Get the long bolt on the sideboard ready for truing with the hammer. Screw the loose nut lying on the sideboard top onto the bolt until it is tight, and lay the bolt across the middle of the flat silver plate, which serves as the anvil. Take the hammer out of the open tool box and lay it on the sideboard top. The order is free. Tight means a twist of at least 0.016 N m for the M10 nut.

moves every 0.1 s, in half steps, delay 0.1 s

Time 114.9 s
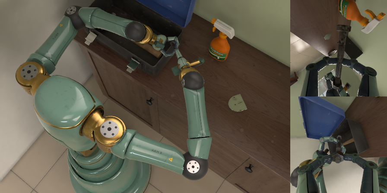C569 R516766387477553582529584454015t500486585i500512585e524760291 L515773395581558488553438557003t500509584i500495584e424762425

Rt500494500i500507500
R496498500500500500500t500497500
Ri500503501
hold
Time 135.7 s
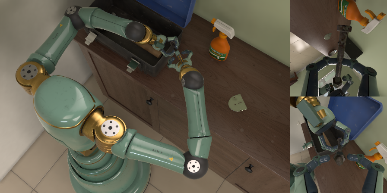C569 R515766387476553582582465546027t500481584i500519584e524761292 L515773395581558488553438557003t500509584i500495584e424762425

R497498499525444413500
R497498499527444412500
R497498499526444410500
R497498499524444411500
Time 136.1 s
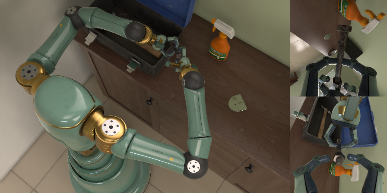C569 R516766387476552582518420557027t500481584i500519584e524762292 L515773395581558488553438557003t500509584i500495584e424762425

R496498500525442413500
R496498500525442413500
R497498499527444412500e501498502
R497498499527444412500
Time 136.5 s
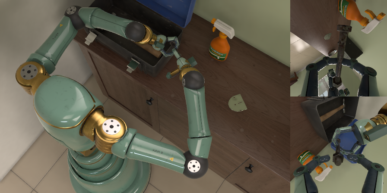C569 R515766387475553581443424532027t500481584i500519584e525763292 L515773395581558488553438557003t500509584i500495584e424762425

R497498499526444410500
R496500500526444410500
R496498500527444412500
R497498499525444413500
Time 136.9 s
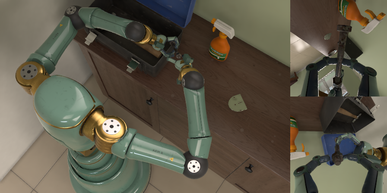C569 R515766387476552582404476487027t500481584i500519584e524763292 L515773395581558488553438557003t500509584i500495584e424762425

R497498499525444413500
R497498499527444412500
R497498499525448417500t500506500i500495500
R496498500516468448500
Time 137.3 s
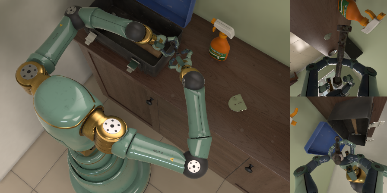C569 R516766387475552582424542451026t500481584i500518584e524764292 L515773395581558488553438557003t500509584i500495584e424762425

R496498500504488480500t500505500i500495500
R497498499500498496500i500495500
R497498499499504507500i500495500
R497498499489524538500t500497500i500495500
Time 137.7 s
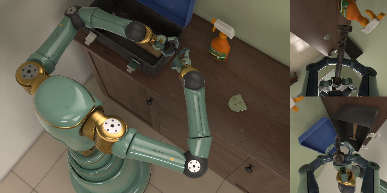C569 R516766387476552582436555446015t500487584i500513585e525764293 L515773395581558488553438557003t500509584i500495584e424762425

R497498499480546569500t500500499i500497498e501492502
R496498500476554584500t500504497i500494496
R496498500475556587500t500508496i500492495
R497498499473556588500
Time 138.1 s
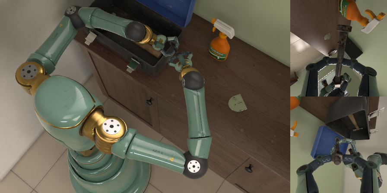C569 R515766388476552582405506468013t500486584i500510584e524763292 L515773395581558488553438557003t500509584i500495584e424762425

R497498499473556588500t500508497i500491496
R497498499473556588500i500490495
R497500499475556587500
R496500500475556587500i500489494
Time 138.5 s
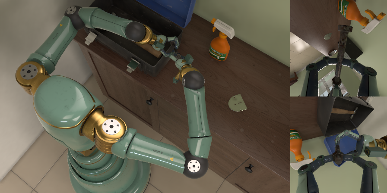C569 R516766388476552582419442513013t500487584i500511585e524763292 L515773395581558488553438557003t500509584i500495584e424762425

R496498500473556588500
R496498500473556588500
R497498499475556587500
R497498499475556587500
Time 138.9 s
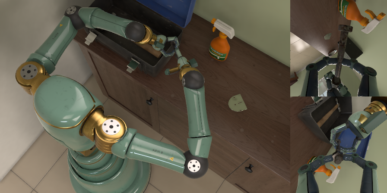C569 R516766388476553582484415550013t500487584i500511585e525763292 L515773395581558488553437557003t500509584i500495584e424762425

R497500499474558590500
R496500500474558590500
R496498500475556587500e502492499
R496498500475556587500
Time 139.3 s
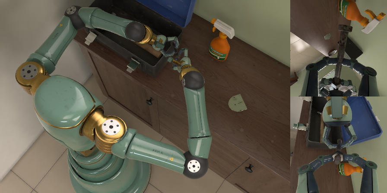C569 R516766388476552582559441555013t500487585i500511584e524762292 L515773395581558488553438557003t500509584i500495584e424762425

R496498500473556588500
R497500499473556588500
R497498499475556587500
R496498500475556587500
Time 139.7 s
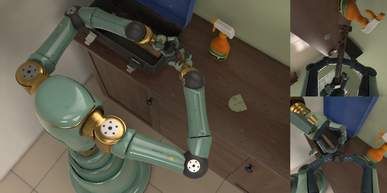C569 R516766388476552582596504526012t500487584i500510584e524761292 L515773395581558488553437557003t500509584i500495584e424762425

R496498500475556587500
R497498499475556587500
R497498499473556588500
R497498499473556588500
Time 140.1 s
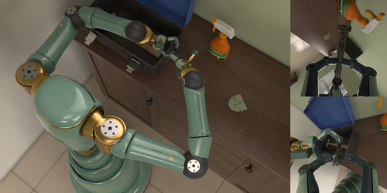C569 R516766388476552582574564481012t500487584i500510584e524761292 L515773395581558488553438557003t500509584i500495584e424762425

R496498500477552582500t500505497i500492497
R496498500486534551500t500502499i500497499
R496498497493512519500t500499500i500501500
R497498499t500497500i500503500
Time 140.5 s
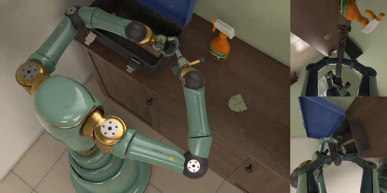C569 R515766388476552582528585454013t500487584i500511585e524761292 L515773395581558488553438557003t500509584i500495584e424762425

R497498499500500500500t500495500i500505499
R496498500t500493500i500507500
Rt500497500
Ri500503500
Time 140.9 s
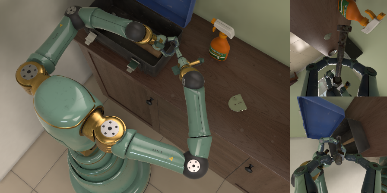C569 R515766388476552582527585454025t500481585i500517584e524761292 L515773395581558488553438557003t500509584i500495584e424762425

Ri500501500
R497498499501496493500
R497498499512476464500
R497498499522456430500
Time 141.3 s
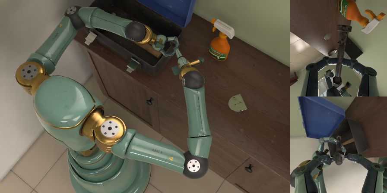C569 R515766388476553581534583456026t500481585i500518585e524761292 L515773395581558488553438557003t500509584i500495584e424762425

R497498499526448415500
R496498500525446413500
R496498500525444413500
R497498499524444411500e503496505
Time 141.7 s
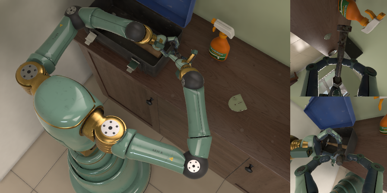C569 R515766388476552582587549494026t500481585i500518585e524761292 L515773395581558488553438557003t500509584i500495584e424762425

R497498499524444411500
R497498499527444412500
R497500499527444412500
R496498500524444411500
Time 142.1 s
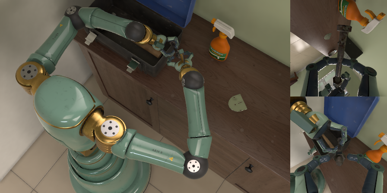C569 R516766388476552582591483537026t500481585i500518585e524761292 L515773395581558488553438557003t500509584i500495584e424762425

R496498500524444411500
R497498499525444413500
R497498499525444413500
R497498499524444411500
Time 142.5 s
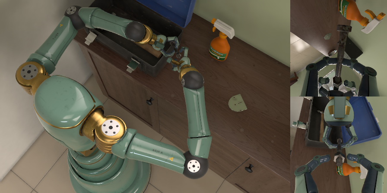C569 R516766388476552582539428557026t500481585i500518585e524762292 L515773395581558488553438557003t500509584i500495584e424762425

R496498500524444411500
R496498500525444413500
R497498499525444413500
R497498499524444411500
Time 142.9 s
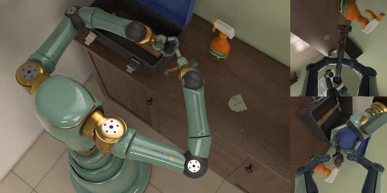C569 R515766388476552582462417542026t500481585i500518585e525763292 L515773395581558488553438557003t500509584i500495584e424762425

R497498499524444411500e502498504
R497498499524444411500
R497498499524444411500
R496498500525444413500
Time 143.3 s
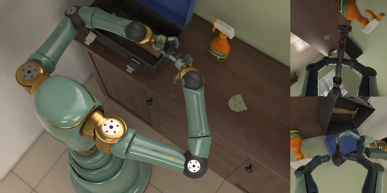C569 R516766388477553582409459501026t500481585i500518585e525762292 L515773395581558488553438557003t500509584i500495584e424762425

R496498500525444413500
R497498499524444411500
R497500499524444411500
R497498499523448418500t500505500i500495500
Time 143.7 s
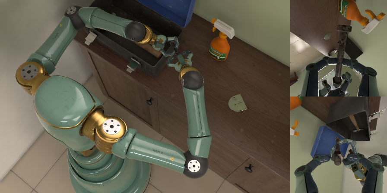C569 R516766388477553582412525459026t500481585i500518585e525763292 L515773395581558488553438557003t500509584i500495584e424762425

R496498500516466448500
Ri500495500
Rt500502500i500495500
R497498499498504505500t500502500i500495500
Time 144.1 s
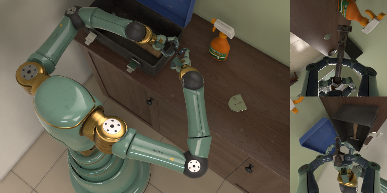C569 R515766388477552582434554447017t500486585i500514585e525764293 L515773395581558488553438557003t500509584i500495584e424762425

R497498499488524536500t500503500i500495500
R497498499480546569500t500500499i500498499
R496498500477554584500t500502497i500494496
R496498500476556586500t500505496i500490494e501492497
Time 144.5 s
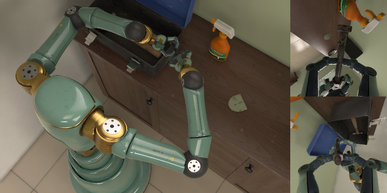C569 R516766388477553582410521461014t500486585i500511585e525764293 L515773395581558488553438557003t500509584i500495584e424762425

R497498499476556589500t500506496i500491494
R497498499476556589500t500508497i500490495
R497498499475556587500
R497498499475556587500
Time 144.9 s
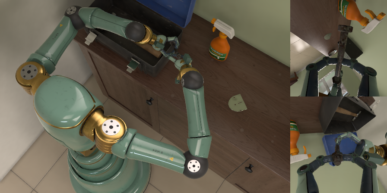C569 R515766388477552582411455504013t500487584i500510584e524762292 L515773395581558488553438557003t500509584i500495584e424762425

R497498499475556587500i500489494
R497500499475556587500
R497500499475556587500
R497498499475556587500
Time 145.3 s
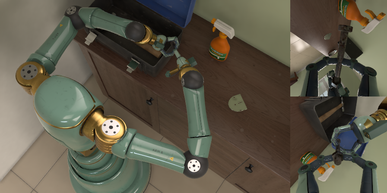C569 R516766388477553582466417544013t500487584i500511585e525762292 L515773395581558488553438557003t500509584i500495584e424762425

R496498500475556587500
R495498498476558586500
R495500498476558586500
R497498499476556589500
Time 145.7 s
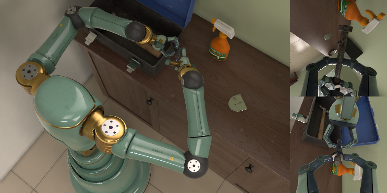C569 R515766388478553582542429557013t500487585i500511585e525762292 L515773395581558488553437557003t500509584i500495584e424762425

R497498499476556589500
R496500500475556587500
R496500500476556586500
R496498500477556588500
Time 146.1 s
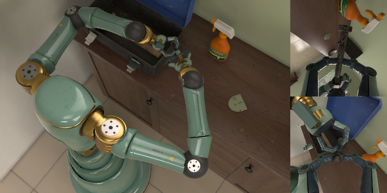C569 R515767388477553582593486535012t500487585i500510584e525762292 L515773395581558488553437557003t500509584i500495584e424762425

R497498499476556589500e502492504
R497498499475556587500
R496498500475556587500
R496498500475556587500
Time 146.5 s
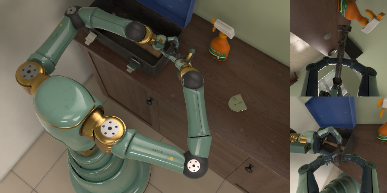C569 R515767388477553582586551491012t500487585i500510584e524761292 L515773395581558488553437557003t500509584i500495584e424762425

R497498499475556587500
R497498499478554581500t500505496i500492496
R497496499486534551500t500502499i500497499
R496496500495512518500t500499500i500501500
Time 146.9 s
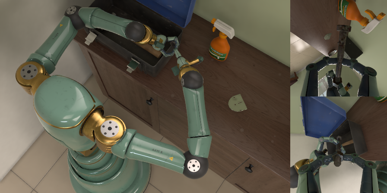C569 R515767388477552582532584455012t500487584i500510584e524761292 L515773395581558488553438557003t500509584i500495584e424762425

R496498500t500497500i500503500
R497498499500500500500t500495500i500504499
R497498499t500494500i500507500
Rt500497500
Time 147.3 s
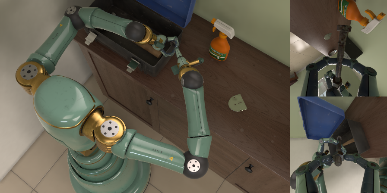C569 R515766388477552582528584454020t500483585i500514584e524761292 L515773395581558488553438557003t500509584i500495584e424762425

hold
Ri500501500
R497498499502496495500
R497498499510476464500
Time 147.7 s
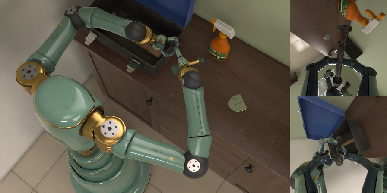C569 R515766388477552582528584454027t500481585i500518585e524761292 L515773395581558488553438557003t500509584i500495584e424762425

R497498499519456432500
R496500500524446416500
R496500500525444413500
R497498499524444411500
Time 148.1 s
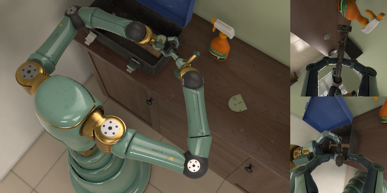C569 R515767388477552582577562483027t500481585i500518585e524761292 L515773395581558488553438557003t500509584i500495584e424762425

R497498499524444411500
R497498499524444414500
R497498499524444414500
R496498500525444413500e502498504
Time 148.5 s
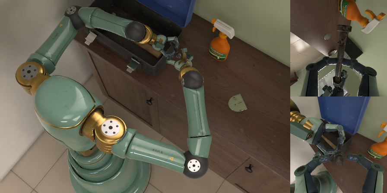C569 R515766388477553582596501527027t500481585i500518585e525762292 L515773395581558488553438557003t500509584i500495584e424762425

R496498500525444413500
R497498499525444413500
R497498499525444413500
R497498499525444413500
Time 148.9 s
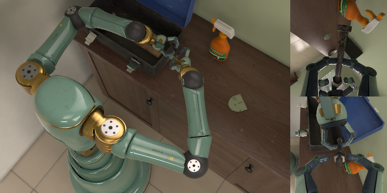C569 R515767388477552582557439555027t500481585i500518585e525762292 L515773395581558488553438557003t500509584i500495584e424762425

R497498499524444411500
R497498499524444411500
R496498500524444414500
R496498500524444414500
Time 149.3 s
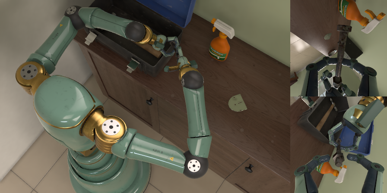C569 R515767388477553582483415550027t500481585i500518585e525762292 L515773395581558488553438557003t500509584i500495584e424762425

R497498499525444413500
R497498499525444413500e501498502
R497498499525444413500
R496498500525444413500
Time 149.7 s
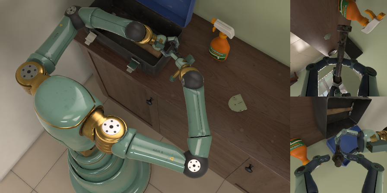C569 R516766388477552582419442514027t500481585i500518585e525763292 L515773395581558488553438557003t500509584i500495584e424762425

R496500500523444412500
R497498499524444411500
R497498499525444413500
R497498499525444413500
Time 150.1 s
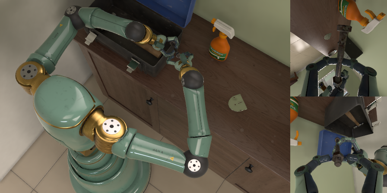C569 R516767388477553582405505469027t500481585i500518585e525763293 L515773395581558488553438557003t500509584i500495584e424762425

R496498500523448418500t500506500i500495500
R496498500514468449500
Ri500495500
R497498499501498497500i500495500
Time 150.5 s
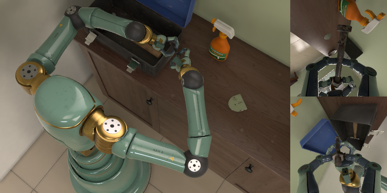C569 R515767388477553582431550448018t500486585i500515585e525764293 L515773395581558488553438557003t500509584i500495584e424762425

R497498499499504507500t500502500i500495500
R497498499490524536500t500497499i500497500
R497498499481544568500t500500498i500497498
R496498500477554584500t500504497i500493496
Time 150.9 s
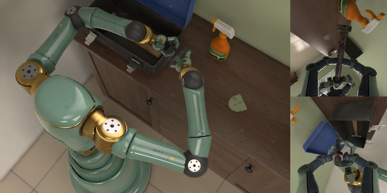C569 R515766388477553582417534455015t500485585i500511585e525764293 L515773395581558488553438557003t500509584i500495584e424762425

R496498500474556585500t500507496i500491494
R497498499474556585500i500492495e502492499
R497498499476556586500t500508497i500490495
R497498499476556586500
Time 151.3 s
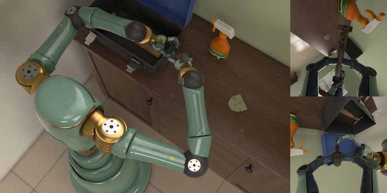C569 R515767388477553582405468494013t500486583i500510584e525763293 L515773395581558488553438557003t500509584i500495584e424762425

R497498499476554586500t500507497
R497498499476556586500i500489494
R497498499475556587500
R495500498475554587500
